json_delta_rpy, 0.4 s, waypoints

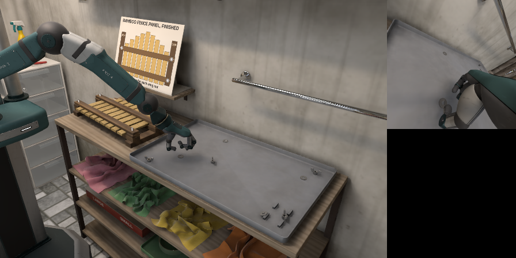R 531 498 30, 0 0 -100, 70 71 0, 21, tips 16 22 107, 17 72 108, 6 44 74. Base. Camera 1225 -245 650, -57 68 -46, 76 65 0

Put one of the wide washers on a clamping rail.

{"arm": {"position": {"x": -0.4, "y": -0.3, "z": -30.6}, "rotation": {"roll": 0.2, "pitch": -0.3, "yaw": 0.0}, "thumb": {"thumb_x": -0.1, "thumb_y": -0.1, "thumb_z": 0.0}, "index": {"index_x": 0.0, "index_y": -0.4, "index_z": -0.8}, "middle": {"middle_x": 0.0, "middle_y": 0.0, "middle_z": 0.3}}}
